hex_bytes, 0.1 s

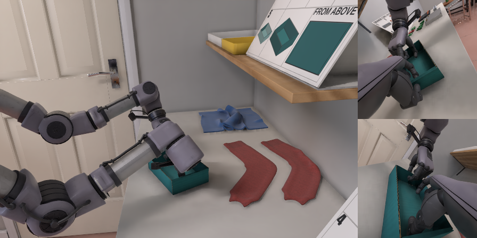R -18 471 779, 1 94 34, -1 -34 94, 41, tips 15 8 114, 24 84 119, 5 44 74, -11 40 66, -27 38 59. L -73 468 872, 3 100 -3, -55 4 83, 0, tips 16 -37 106, 21 -54 108, 5 -45 62, -12 -43 56, -28 -40 51. Base. Camera 490, -2 35 94, 100 6 0

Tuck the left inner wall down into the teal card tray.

80080080080080080075C8008008008008008008008008008008008008008008007FD7FB816800800800FFF800800800800800800800800800800800800800800800800800800
